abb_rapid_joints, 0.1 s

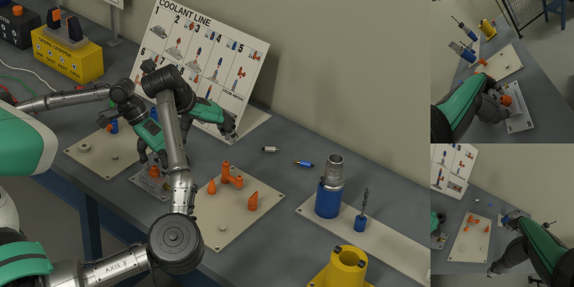R joints 115 19 -67 87 -114 102 -119, 558 -6 277, 0 0 -100, 100 0 0, 96, tips 15 -12 123, 21 106 124, 4 106 125, -13 107 122, -28 104 102. L joints 69 58 -48 102 92 -72 -26, 535 193 54, 0 0 -100, -47 88 0, 21, tips 15 -22 124, 15 -72 125, 6 -44 74, -10 -41 66, -21 -39 59. Torso joints 181. Camera -70 -1083 1249, 41 67 -62, 86 -50 3
T_ROB_R: MoveAbsJ [114.8,19.0,-67.2,87.1,-113.9,102.3,-119.1], vmax, fine, tool0;
T_ROB_R: g_MoveTo 96.0;
T_ROB_R: Set_thumb [14.9,-12.0,123.1];
T_ROB_R: Set_index [21.1,105.6,124.2];
T_ROB_R: Set_middle [3.9,106.3,125.3];
T_ROB_R: Set_ring [-12.6,106.7,121.6];
T_ROB_R: Set_little [-28.2,104.3,102.2];
T_ROB_L: MoveAbsJ [69.2,57.9,-48.1,102.3,92.0,-72.5,-26.3], vmax, fine, tool0;
T_ROB_L: g_MoveTo 20.8;
T_ROB_L: Set_thumb [15.1,-21.8,124.0];
T_ROB_L: Set_index [15.1,-71.6,125.4];
T_ROB_L: Set_middle [6.4,-43.6,73.8];
T_ROB_L: Set_ring [-9.6,-40.7,65.6];
T_ROB_L: Set_little [-20.9,-39.4,59.4];
Set_torso [180.7];

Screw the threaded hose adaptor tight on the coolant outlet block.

T_ROB_L: MoveAbsJ [69.3,57.7,-48.2,102.2,91.9,-72.6,-26.2], vmax, fine, tool0;
T_ROB_L: g_MoveTo 15.8;
T_ROB_L: Set_thumb [15.2,-25.2,124.0];
T_ROB_L: Set_index [15.1,-66.8,125.3];
T_ROB_L: Set_middle [6.4,-43.7,74.1];
T_ROB_L: Set_ring [-9.6,-40.7,65.8];
T_ROB_L: Set_little [-21.4,-39.4,58.8];
